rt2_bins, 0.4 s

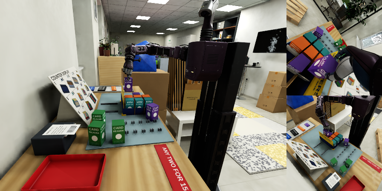R 487 -147 214, 20 -1 -98, 3 100 0, 31, tips 14 9 105, 13 67 106, 5 38 53, -9 36 47, -18 35 42. Base. Camera 583 772 386, -21 -93 -30, -98 21 4

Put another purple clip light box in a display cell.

0 130 124 90 128 128 130 204 128 128 128 128 128 128 128 128 128 128 128 128 128 128 128 128 128 128
